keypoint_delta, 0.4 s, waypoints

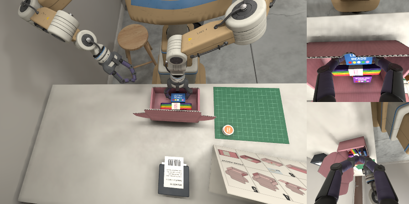R -181 603 332, 51 83 -23, 43 -1 90, 0, tips 0 -4 146, 0 7 147. L 12 743 290, -1 98 -21, 100 0 -7, 64, tips 0 43 146, 0 -38 146. Base. Camera 1573, -14 93 34, 99 15 0

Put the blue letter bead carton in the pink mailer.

Rt500511494i500481491 L502503500485499501515499499t500485498i500522496 B500500500
